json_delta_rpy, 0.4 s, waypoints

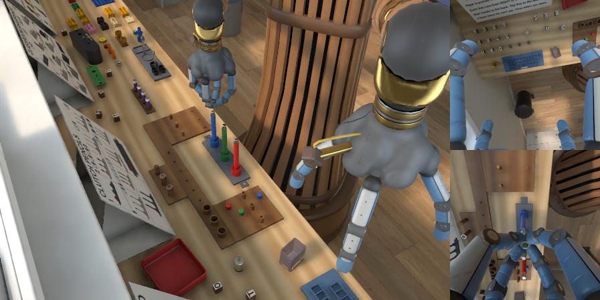R 428 -140 196, 0 0 -100, -19 98 0, 14, tips 0 -16 178, 16 0 178, 0 17 178, -16 0 178. L 849 359 480, 0 0 -100, 0 -100 0, 195, tips 0 110 179, 110 0 179, 0 -110 179, -110 0 179. Camera 1302 361 1020, -61 -33 -72, -45 89 -2

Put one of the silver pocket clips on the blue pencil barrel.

{"right": {"position": {"x": -1.8, "y": -0.9, "z": -10.0}, "rotation": {"roll": 0.5, "pitch": 0.5, "yaw": -0.2}, "grip": 0.05, "thumb": {"thumb_x": 0.0, "thumb_y": 0.6, "thumb_z": -0.3}, "index": {"index_x": -3.3, "index_y": -0.1, "index_z": -1.7}, "middle": {"middle_x": -0.1, "middle_y": -1.9, "middle_z": -1.0}, "ring": {"ring_x": 4.0, "ring_y": 0.0, "ring_z": -2.1}}, "left": {"position": {"x": 0.4, "y": -0.2, "z": -0.1}, "rotation": {"roll": 0.0, "pitch": -0.1, "yaw": 0.0}}}
